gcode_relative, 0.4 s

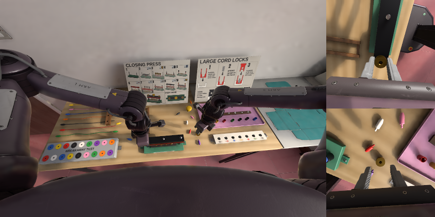R 383 -229 70, -1 0 -100, 61 -79 0, 44. L 314 83 127, 0 0 -100, -99 -12 0, 28. Base. Head -2 56. Camera 127 -2 691, 55 -2 -83, -3 -100 0

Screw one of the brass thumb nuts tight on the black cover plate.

T2 G91 G1 X0.3 Y0.2 Z-0.2 A-0.1 B0.0 C-49.6 S0.4
